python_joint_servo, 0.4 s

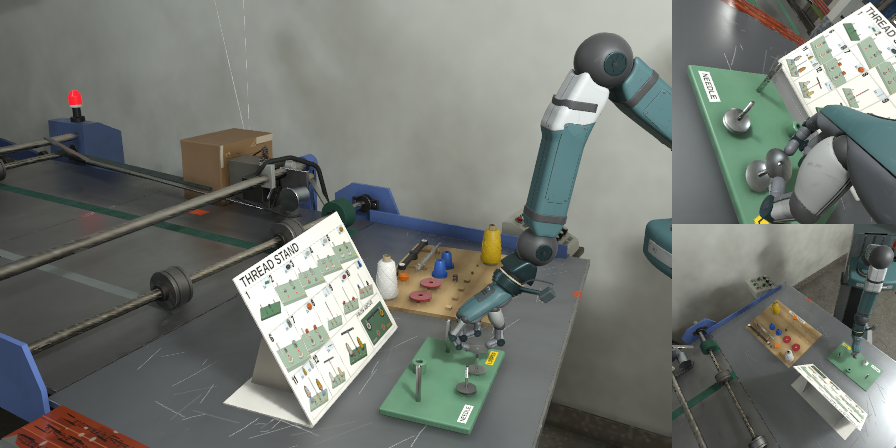R joints 4 41 129 -27 0, 520 -18 64, 0 0 -100, 100 -7 0, 19, tips 16 23 106, 17 69 108, 6 45 65. Torso joints 803. Base. Camera 1010 1162 757, -17 -93 -32, -98 18 -2
arm.servo_j([0.071, 0.724, 2.253, -0.479, -0.001])
arm.gripper.move(0.019)
arm.move_thumb(0.016, 0.023, 0.106)
arm.move_index(0.017, 0.069, 0.108)
arm.move_middle(0.006, 0.045, 0.065)
torso.move(0.803)
base.move(0.000, 0.000, 0.000)

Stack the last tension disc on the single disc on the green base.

arm.servo_j([0.072, 0.832, 2.207, -0.539, -0.002])
arm.gripper.move(0.015)
arm.move_thumb(0.017, 0.025, 0.105)
arm.move_index(0.017, 0.065, 0.106)
arm.move_middle(0.006, 0.045, 0.064)
